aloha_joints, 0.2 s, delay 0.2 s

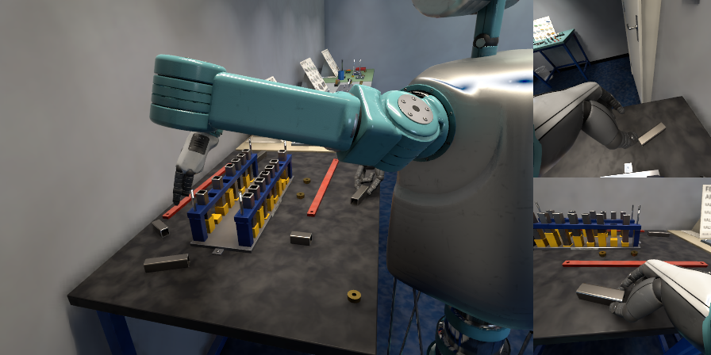R joints 48 59 -71 121 -132 30 -117, 413 -106 17, -16 60 -78, 97 26 0, 8, tips 16 31 123, 19 64 125, 6 44 64. L joints 137 63 -132 110 -95 109 13, 428 468 200, 38 26 -89, 80 -57 17, 28, tips 15 -17 124, 15 -76 125, 6 -44 74. Torso joints 300. Base. Camera -242 666 502, 78 -49 -39, -56 -82 -8
[2.390, 1.093, -2.311, 1.917, -1.659, 1.894, 0.227, 0.29, 0.015, -0.017, 0.124, 0.015, -0.076, 0.125, 0.006, -0.044, 0.074, 0.832, 1.030, -1.239, 2.104, -2.298, 0.527, -2.036, 0.09, 0.016, 0.031, 0.123, 0.019, 0.064, 0.125, 0.006, 0.044, 0.064, 0.300, 0.000, 0.000, 0.000]

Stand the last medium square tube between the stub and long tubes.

[2.179, 1.097, -2.319, 1.925, -1.771, 1.747, 0.322, 0.29, 0.015, -0.017, 0.124, 0.015, -0.076, 0.125, 0.007, -0.044, 0.073, 0.953, 0.957, -1.236, 2.258, -2.463, 0.937, -1.914, 0.00, 0.022, 0.059, 0.112, 0.020, 0.036, 0.113, 0.006, 0.045, 0.063, 0.300, 0.000, 0.000, 0.000]
